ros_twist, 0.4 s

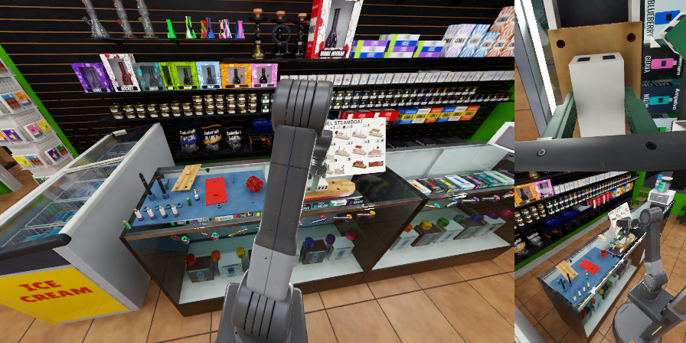R 539 -201 67, 0 0 -100, 97 22 0, 47. Head 4 36. Camera -82 6 579, 81 6 -59, 7 -100 0

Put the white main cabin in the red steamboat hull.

twist: {linear: {x: 0.000, y: 0.000, z: 0.000}, angular: {x: 0.00, y: 0.00, z: 0.00}}
gripper: {position: 0.062}
head: {pan: 0.00, tilt: 0.00}
